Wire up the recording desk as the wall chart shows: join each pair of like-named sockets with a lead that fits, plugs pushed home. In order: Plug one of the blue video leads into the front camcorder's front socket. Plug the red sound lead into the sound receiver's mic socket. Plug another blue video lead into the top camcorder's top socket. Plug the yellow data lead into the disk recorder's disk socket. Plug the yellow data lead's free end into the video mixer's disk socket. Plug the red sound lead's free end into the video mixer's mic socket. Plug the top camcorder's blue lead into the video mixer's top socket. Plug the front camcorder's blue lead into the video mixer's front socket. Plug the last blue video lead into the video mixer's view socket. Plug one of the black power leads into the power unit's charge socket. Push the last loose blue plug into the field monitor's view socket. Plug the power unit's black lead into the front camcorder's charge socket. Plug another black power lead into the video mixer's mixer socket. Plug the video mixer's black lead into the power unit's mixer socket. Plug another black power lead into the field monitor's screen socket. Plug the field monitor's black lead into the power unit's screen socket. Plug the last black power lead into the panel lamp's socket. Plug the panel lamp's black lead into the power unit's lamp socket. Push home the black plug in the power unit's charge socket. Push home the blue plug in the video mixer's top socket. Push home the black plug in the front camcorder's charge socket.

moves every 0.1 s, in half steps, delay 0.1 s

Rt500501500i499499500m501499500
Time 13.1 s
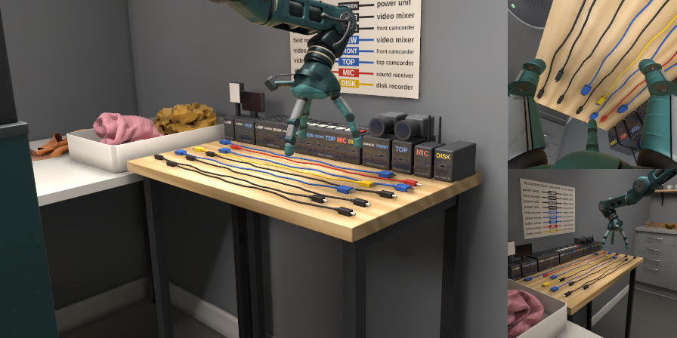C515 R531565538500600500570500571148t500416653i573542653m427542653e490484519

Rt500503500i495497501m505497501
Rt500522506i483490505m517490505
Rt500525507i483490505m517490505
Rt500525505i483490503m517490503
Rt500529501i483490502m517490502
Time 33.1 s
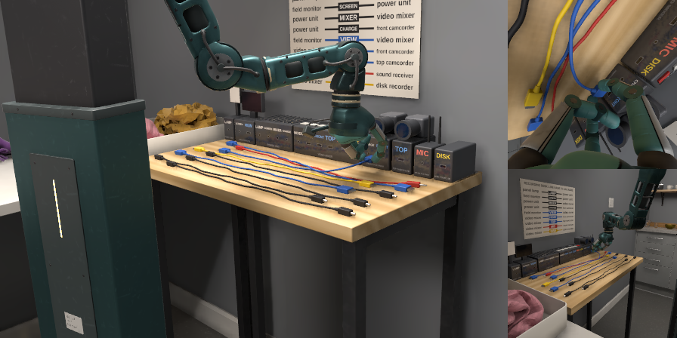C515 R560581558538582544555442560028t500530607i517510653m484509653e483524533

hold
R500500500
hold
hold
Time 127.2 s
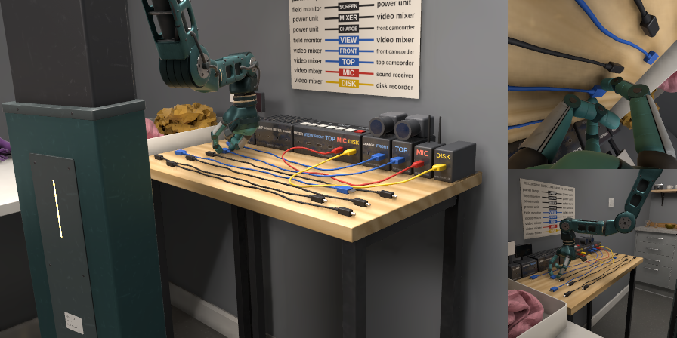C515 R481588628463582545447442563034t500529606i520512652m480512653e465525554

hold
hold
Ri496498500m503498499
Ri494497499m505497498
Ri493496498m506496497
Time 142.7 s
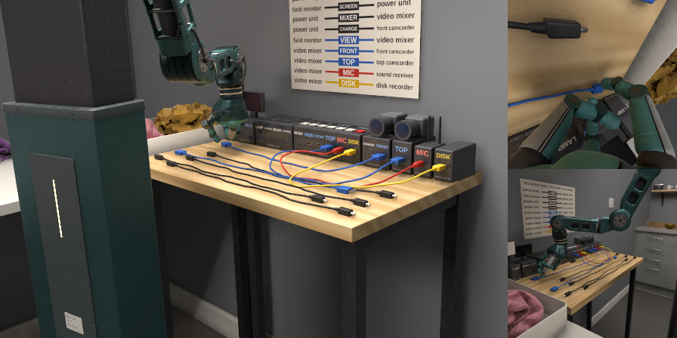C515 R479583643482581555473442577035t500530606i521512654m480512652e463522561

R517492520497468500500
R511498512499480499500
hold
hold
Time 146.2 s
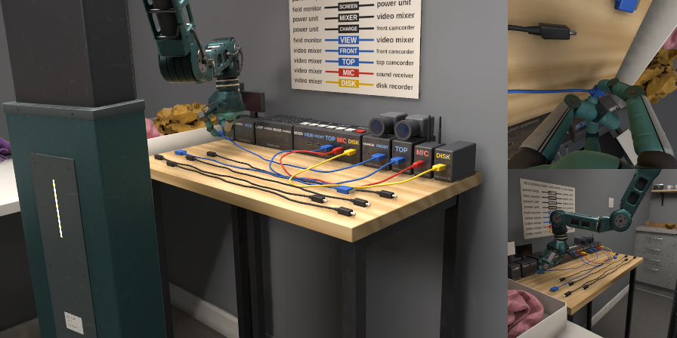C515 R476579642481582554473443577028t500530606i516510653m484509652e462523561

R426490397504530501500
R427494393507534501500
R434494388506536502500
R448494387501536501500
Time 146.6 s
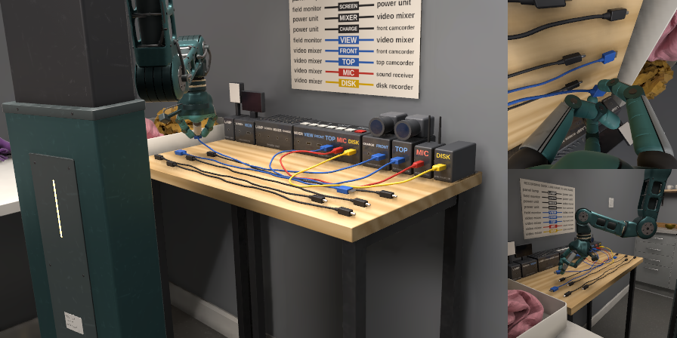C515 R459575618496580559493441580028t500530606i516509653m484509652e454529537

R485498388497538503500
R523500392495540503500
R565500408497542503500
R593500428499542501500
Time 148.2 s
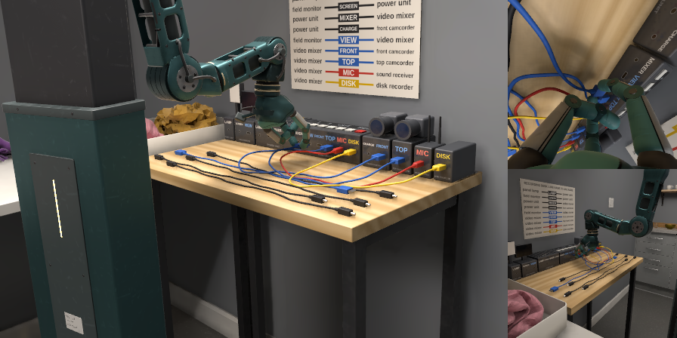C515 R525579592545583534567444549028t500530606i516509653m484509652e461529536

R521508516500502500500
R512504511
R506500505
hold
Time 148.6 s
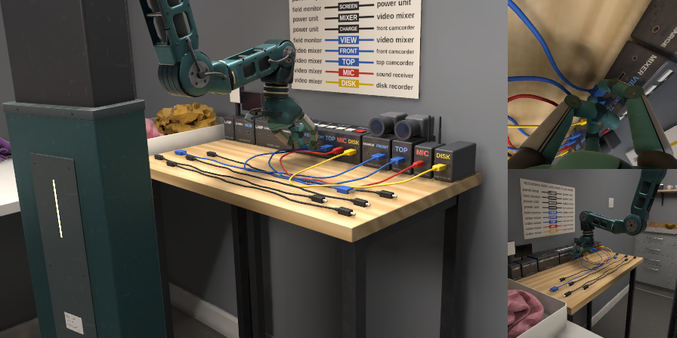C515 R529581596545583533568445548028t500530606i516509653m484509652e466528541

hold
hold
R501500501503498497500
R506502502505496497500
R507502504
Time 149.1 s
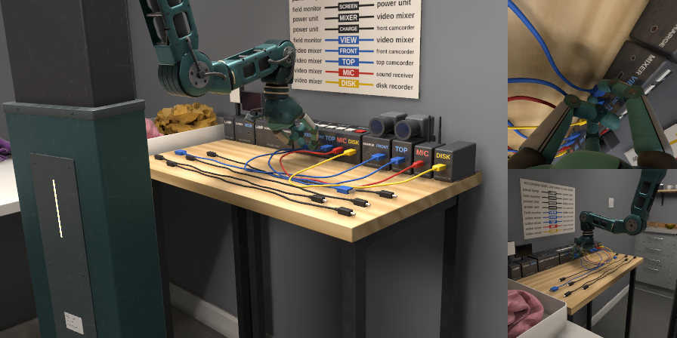C515 R529581596545582534567443548028t500530606i516509653m484509652e466528540

R506500505
hold
hold
hold
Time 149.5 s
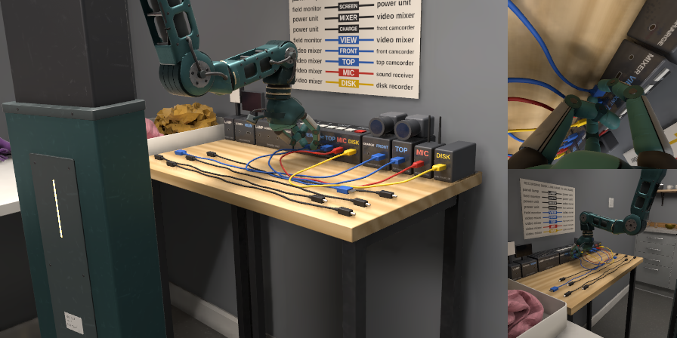C515 R530581597545582536566442548028t500530606i516509653m484509652e467528541

R503500500
R506500502
R506500505
R507500507
R507500507
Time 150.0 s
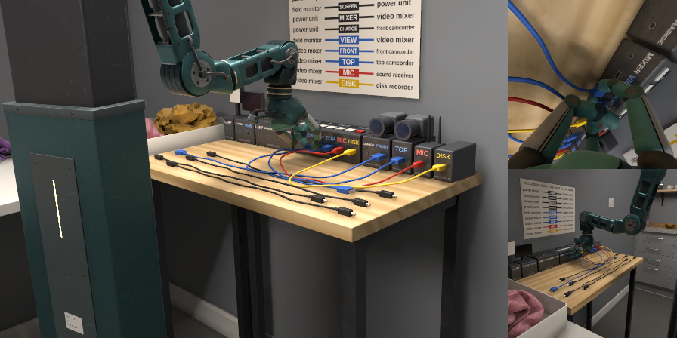C515 R531581597545582536566442548028t500530606i516509653m484509652e467527541

R507500507501500501500
Ri498499499m501500501
hold
Ri496498498m501499502
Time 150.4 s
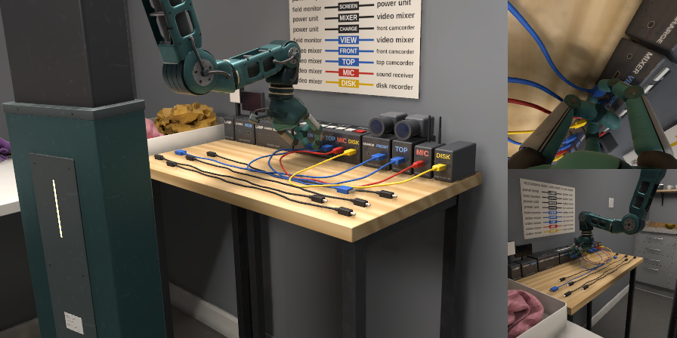C515 R531581598544582536567443547028t500530606i517510653m484509652e468527542

Ri495497497m504498500
Ri494497497m506497499
Ri500500497m500500499
Ri503502498m496502499
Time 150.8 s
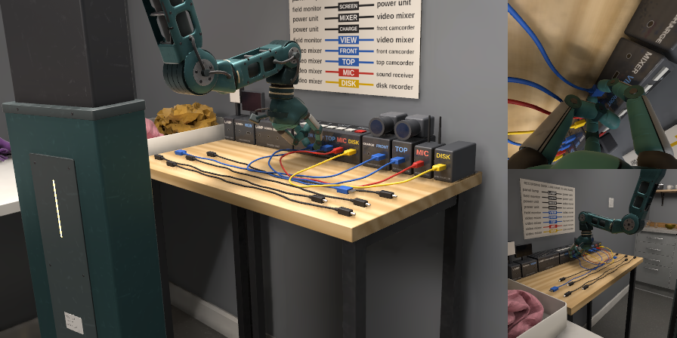C515 R532581598545582536567443547029t500530606i516509652m483510654e469527542

Ri506503499m493504499
Ri507504500m492505499
Ri504502502m490506501
Ri500500502m490506503
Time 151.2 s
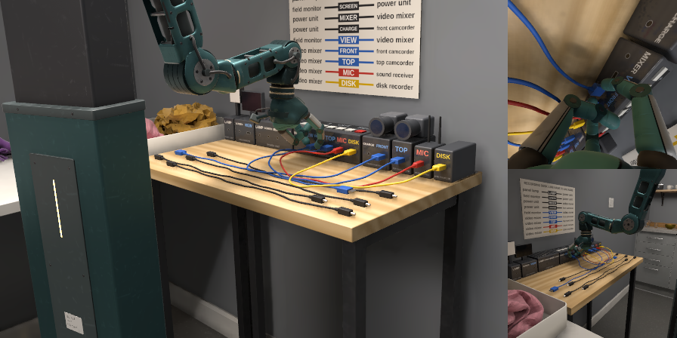C515 R532581599545582536567443547035t500530606i521512651m480512652e469527542

Ri497498501m494503503
Rm500500502
Ri498499500m505497502
Rm507496501
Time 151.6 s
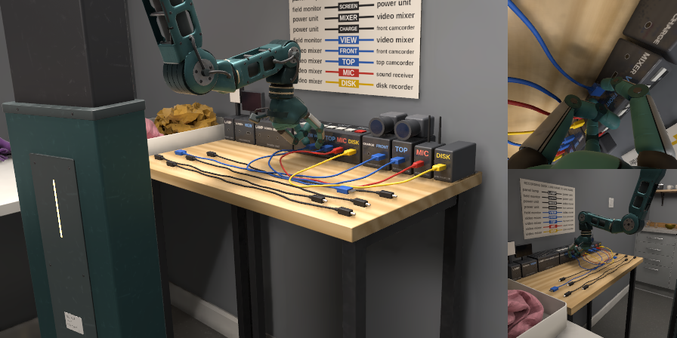C515 R532581599545582536567442547035t500530606i520512652m478513653e469527542

Rm507496501
Rm504498500
Rm498501500
Ri504502500m493504499
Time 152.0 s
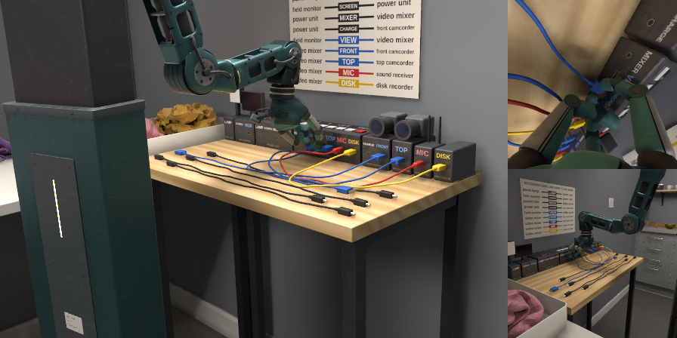C515 R532581598545582536567443547030t500530606i520512653m485509655e469527542

hold
Rm493504499
Rm493504498
Rm493504498
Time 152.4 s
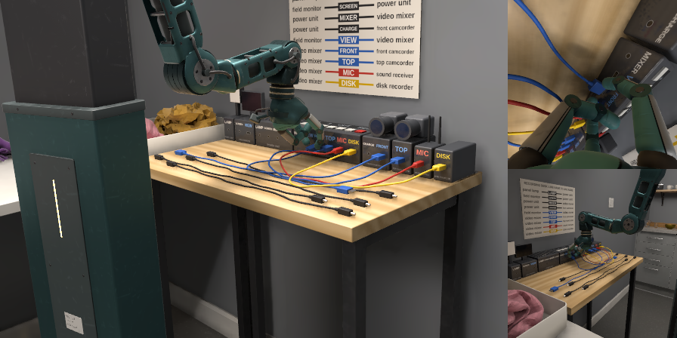C515 R532581599545582536567443547036t500530606i523513653m480511653e469527542

Rm493504498
Rm490506500
R501500499m488507503
Rm489506504
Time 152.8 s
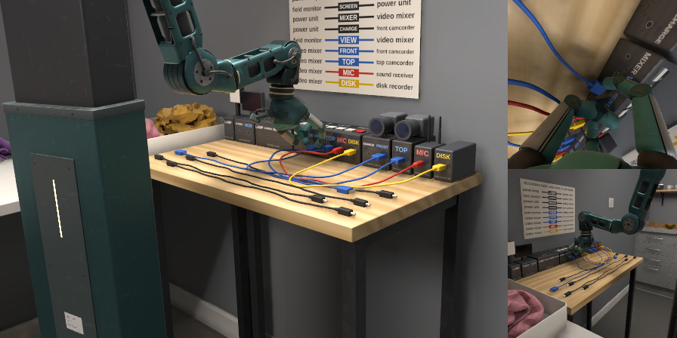C515 R532581599544582536567443548039t500530606i524514653m476514649e469527542

Rm493504504
Rm496502503
Rm498501503
Rm498501503
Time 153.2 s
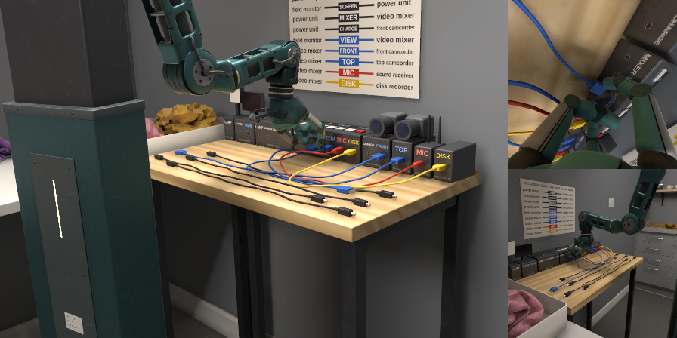C515 R531581599545582536567443548040t500530606i524514653m476514651e469527542

hold
Rm495503503
Rm492505503
R503500500m490506503
R503494500m488507502
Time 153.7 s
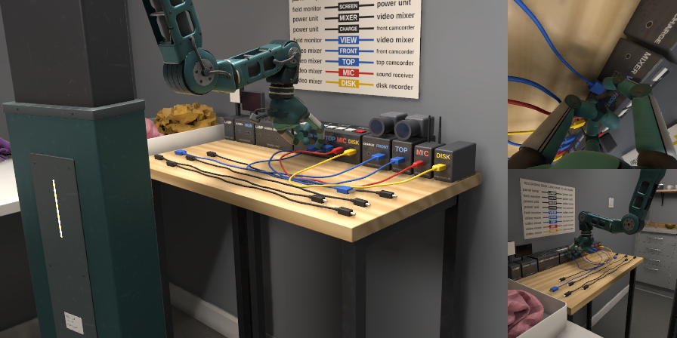C515 R532581599545582536567443547039t500530606i524514653m477513653e469527542

R499490499m489507501
R487492494499494499500m490506500
R477504493497488497500m493504499
R478522494497486497500m499500498
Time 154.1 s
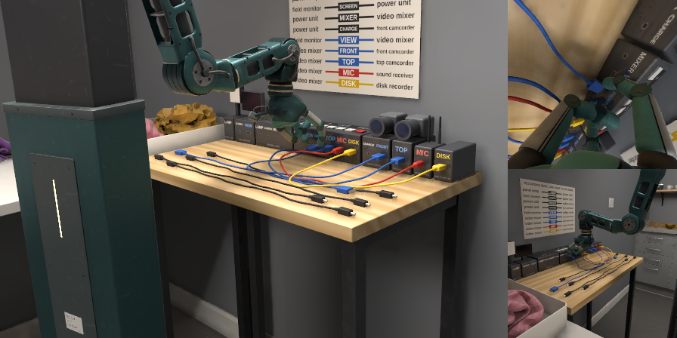C515 R530579598544582536566443549045t500530606i524514653m469518654e468527542

R489532498497490497500m505497497
R497522500499494499500
Rm503498499
hold
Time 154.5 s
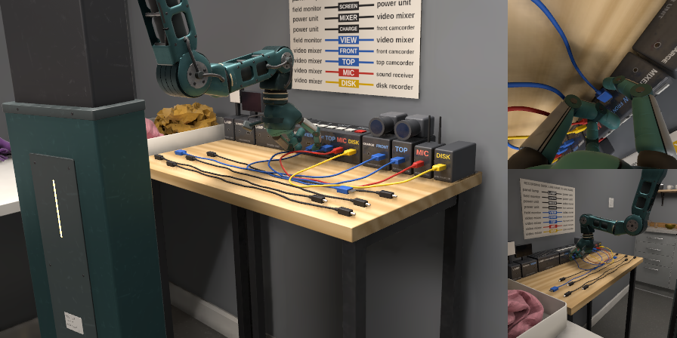C515 R528584598543582538561443555044t500530606i524514653m471517651e465528540

R499500499
Ri493496501m507496502
hold
Ri493496501m507496502
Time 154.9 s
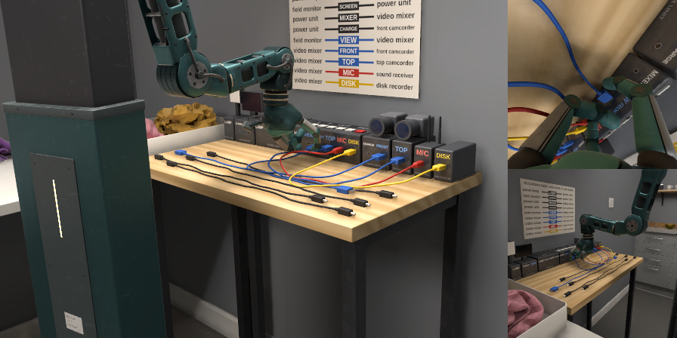C515 R527584597543582538561443555042t500530606i523513653m473516651e465528540

Ri491495499m507496501
Rm507496501
Ri494497499m508495500
Rm508495499
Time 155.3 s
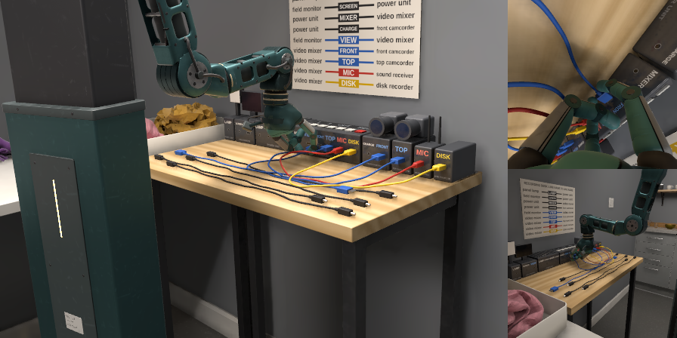C515 R527584598543582538561443555028t500530606i513508653m481511654e465528540

Rm510494497
Rm511494497
Ri498499499m511494496
Rm503498499
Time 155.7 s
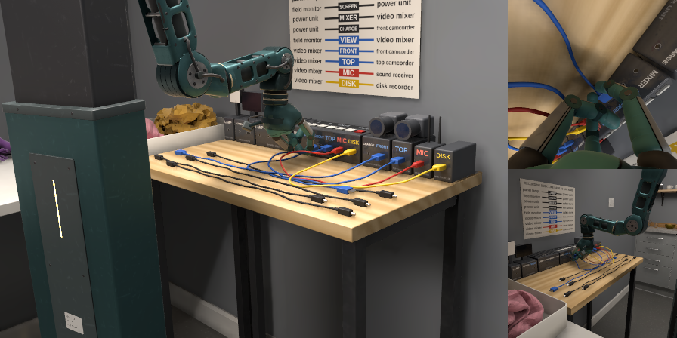C515 R527584597543582538561443555018t500530606i511507653m491505652e465528540

Rm497502500
Rm490506502
Rt500499498m490506503
R504500498t500499497
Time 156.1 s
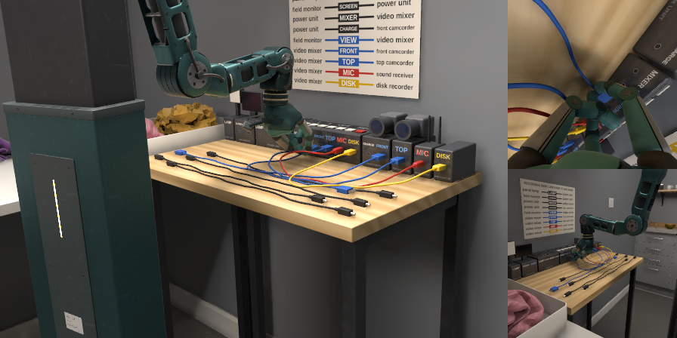C515 R527584597543582538561443555016t500530606i511507653m494504651e465528540

R511502491m500500501
R516502485m503498500
R514502491
R510500501t500500501
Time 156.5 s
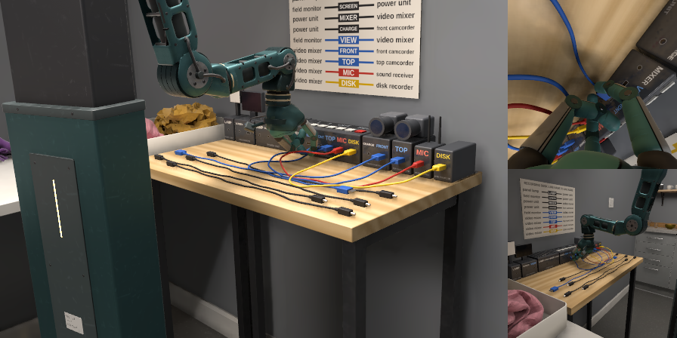C515 R529585596543582538561443555020t500529603i511506653m487507653e466528540

R506494505i499499499
R506490505t500501502
R506490505t500501502m501500499
R507492507i502501501
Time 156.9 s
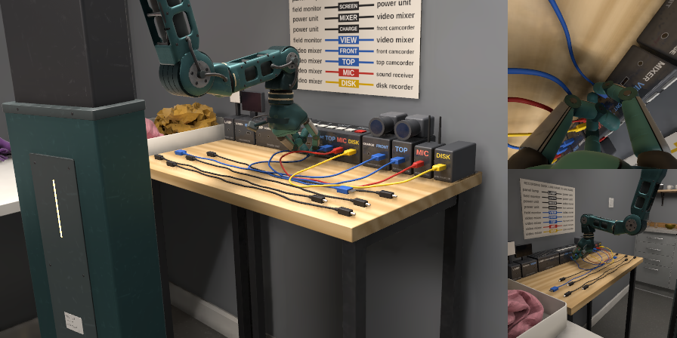C515 R531584596543582538561443555018t500529605i509505651m489506653e467528540

R506494505t500499498
R507492507i502501501
R506494505i502501501
R504498504
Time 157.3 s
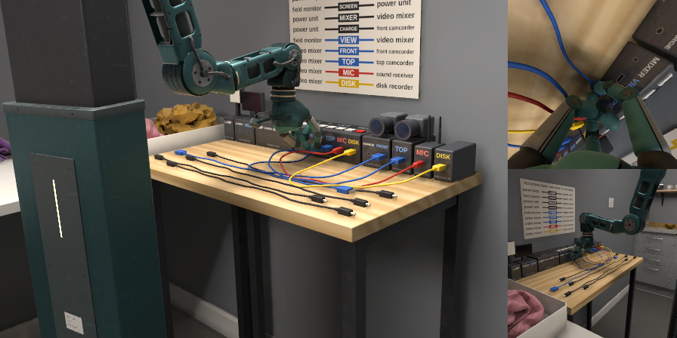C515 R532582597543582538561443555018t500529605i510506652m490506652e468527542

Ri500500501
Rt500500501m499500501
Rt500501501m499501501
Rt500501502i499500500m498501502
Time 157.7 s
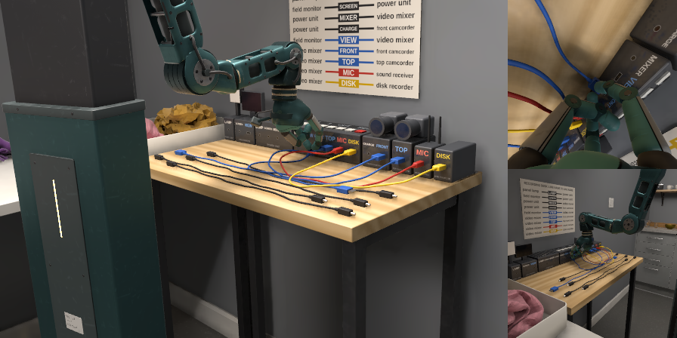C515 R533582598543582538561443555018t500528604i511506653m490506652e469527542

Rt500501502i499500499
Ri500500498m497502501
Rt500499498m498501501
R496502496m499501500
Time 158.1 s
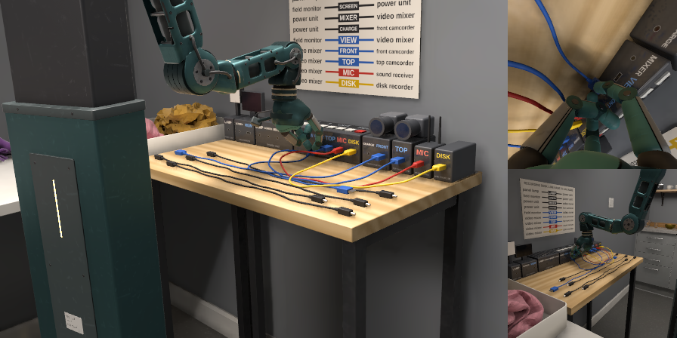C515 R533582598543582538561443555019t500530606i510506652m489506653e469527542

R490502491i501500501m500500499
R488502489m501499498
R491500492m501499499
Rt500500501
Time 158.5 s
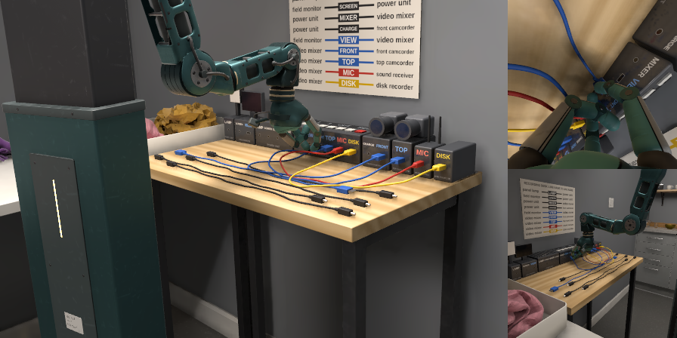C515 R531582596543582538561443555019t500528604i511506652m489507653e467527541

R499500499t500501501
Rt500501502
Rt500501502
Ri506504500m494504500
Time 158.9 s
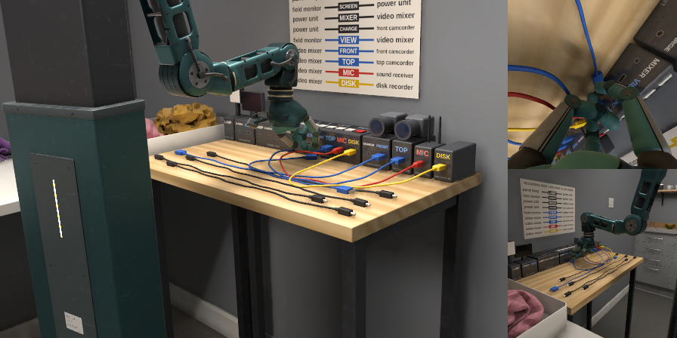C515 R530582596543582538561443555019t500529605i511506652m489506652e467528540

Rt500499498i508504500m492505500
Ri508505500
hold
Ri503502500
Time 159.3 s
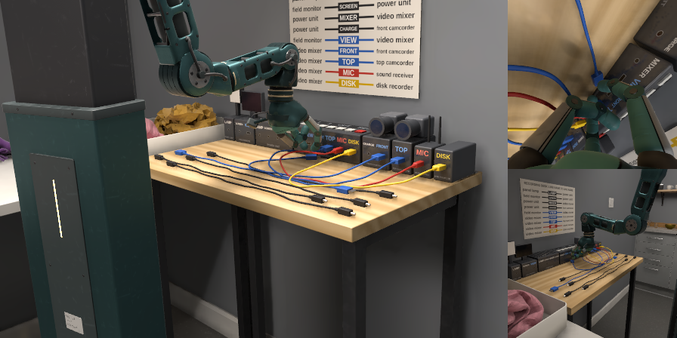C515 R530582596543582538561443555028t500529604i517510652m483510652e467528540

hold
hold
Rt500501501
Rt500501502
Rt500501502
Rt500500502
Rt500500501
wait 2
R507496507
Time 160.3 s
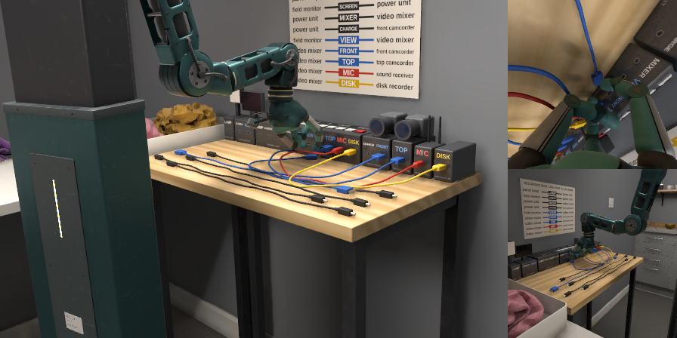C515 R530582596543582538561443555033t500529606i520512652m481511652e467528540

R515492513
R513494512
R507498507m498501502
Rm497502502
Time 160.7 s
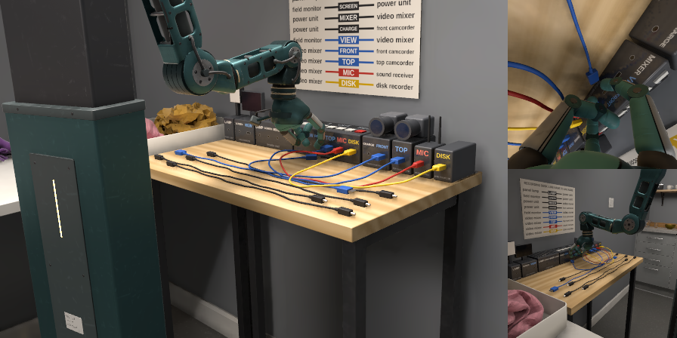C515 R532581597543582538561442555032t500529607i520512652m482510652e469527542

Rm496502502
Rm496502502
hold
R490498496500506500500m497502501
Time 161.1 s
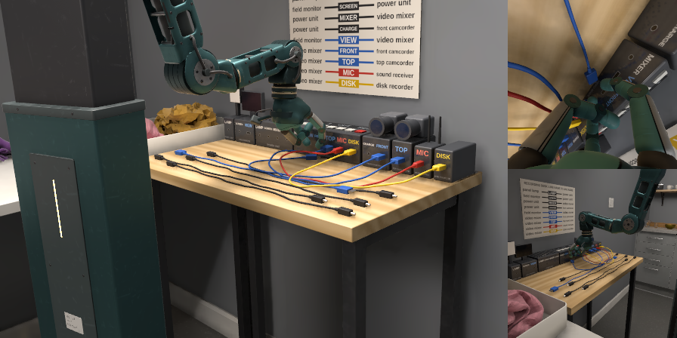C515 R533581598543582538561443555033t500529606i520512652m481511653e469527542

R478494494500510500500m498501500
R472498499501516499500m500500498
R472504507503522497500m502499498
R478512510501518499500m502499499
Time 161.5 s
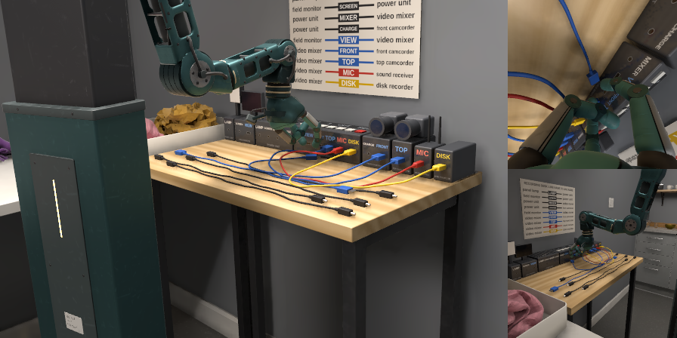C515 R529580597546582535564442550034t500530606i520512652m479512653e466528541

R488516508500510500500
hold
R500506500
hold
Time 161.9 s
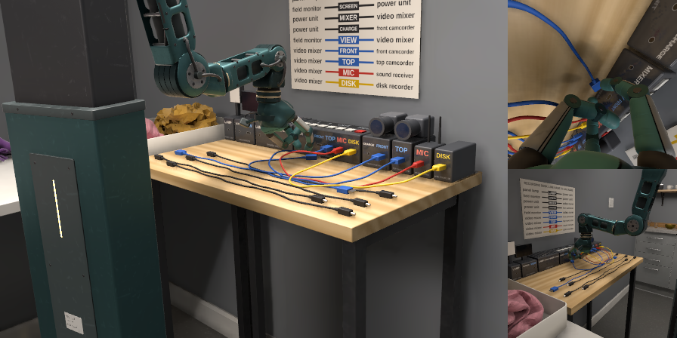C515 R526583599549581531568441544033t500529607i520512652m481511652e464528540

R500500500
hold
hold
Rm499501500
